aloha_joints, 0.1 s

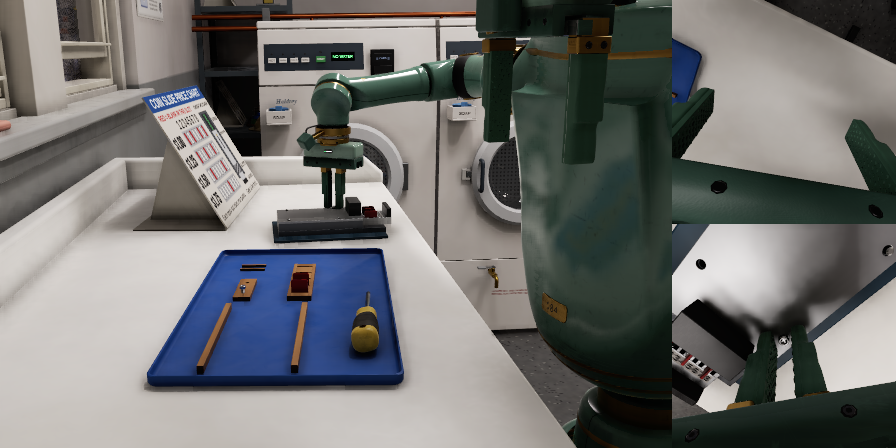R joints 103 105 -99 111 -124 100 -77, 319 -552 51, 1 0 -100, 78 -62 1, 14. L joints -3 125 38 121 164 -107 81, 370 293 286, 0 0 -100, 0 100 0, 110. Torso joints 270. Base. Camera 646 770 355, -23 -94 -25, -97 25 -2
[-0.057, 2.188, 0.666, 2.104, 2.860, -1.875, 1.408, 1.00, 1.795, 1.840, -1.732, 1.934, -2.169, 1.752, -1.343, 0.13, 0.270, 0.000, 0.000, 0.000]

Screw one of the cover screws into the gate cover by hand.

[-0.056, 2.187, 0.666, 2.104, 2.860, -1.876, 1.407, 1.00, 1.725, 1.838, -1.677, 1.930, -2.139, 1.730, -1.809, 0.13, 0.270, 0.000, 0.000, 0.000]
